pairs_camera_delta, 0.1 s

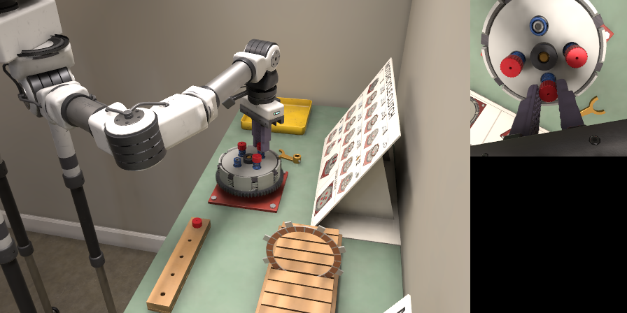R 64 -30 1117, 2 85 53, -57 -42 70, 20. Base. Camera 685, -3 -85 -53

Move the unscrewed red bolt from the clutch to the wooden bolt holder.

position x=+0 y=-5 z=-3 rotation rx=+0.0 ry=+0.1 rz=-0.3 grip=-20 | base forward=+0 left=+0 turn_left=+0.0
